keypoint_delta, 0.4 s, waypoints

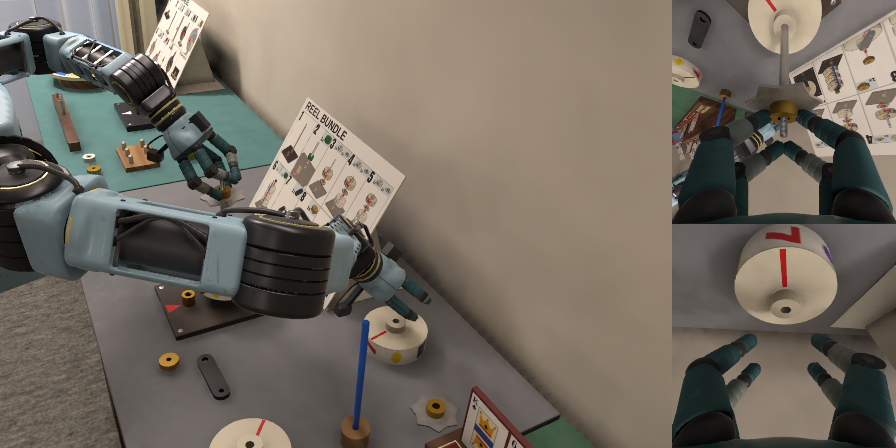R 152 663 827, 56 73 39, -57 0 82, 55, tips 18 -36 131, 19 36 131, -19 35 131, -19 -35 131. L -163 510 929, 66 73 -17, 25 0 97, 23, tips 19 19 131, 19 -20 131, -19 -6 126, -19 6 126. Base. Camera 768, 3 53 85, 100 -5 0

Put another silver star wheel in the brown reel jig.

R500500500t500500500i500500500m500500500r500501500 L501582500496501487503501515t499485495i501523490m500508496r500493496 B500500500
